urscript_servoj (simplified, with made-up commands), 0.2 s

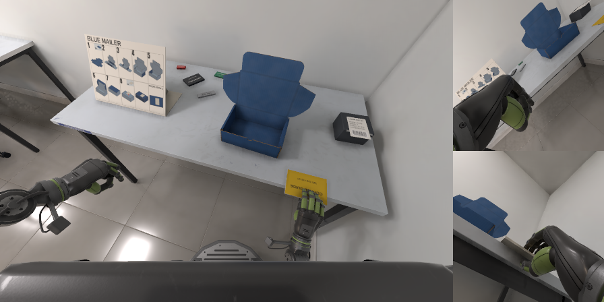R joints -25 13 -14 76 33 78 -23, 325 -282 802, 95 -29 -10, 10 -2 99, 22, tips 15 27 124, 21 63 125, 4 65 125, -12 64 121, -28 62 109. L joints 91 108 -125 127 -71 8 134, 332 338 918, 30 -18 -94, -80 49 -35, 0, tips 21 -44 80, 17 -48 124, 6 -44 75, -10 -40 67, -22 -39 60. Torso joints 459. Base. Head 0 55. Camera 91 2 1417, 57 0 -82, 0 -100 0
right: servoj([-0.4383, 0.2202, -0.2448, 1.3194, 0.5786, 1.3625, -0.4028])
right: rq_move(198)
right: set_thumb([0.015, 0.027, 0.124])
right: set_index([0.021, 0.063, 0.125])
right: set_middle([0.004, 0.065, 0.125])
right: set_ring([-0.012, 0.064, 0.121])
right: set_little([-0.028, 0.062, 0.109])
left: servoj([1.5803, 1.8862, -2.1890, 2.2199, -1.2386, 0.1405, 2.3474])
left: rq_move(255)
left: set_thumb([0.021, -0.044, 0.080])
left: set_index([0.017, -0.048, 0.124])
left: set_middle([0.006, -0.044, 0.075])
left: set_ring([-0.010, -0.040, 0.067])
left: set_little([-0.022, -0.039, 0.060])
set_torso([0.459])
set_base([0.000, 0.000, 0.0000])
set_head([0.0003, 0.9615])

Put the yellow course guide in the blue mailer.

right: rq_move(221)
right: set_thumb([0.015, 0.032, 0.124])
right: set_index([0.021, 0.058, 0.125])
right: set_middle([0.004, 0.061, 0.125])
right: set_ring([-0.012, 0.060, 0.121])
right: set_little([-0.028, 0.057, 0.109])
left: set_thumb([0.021, -0.044, 0.081])
set_base([0.000, 0.000, -0.0002])
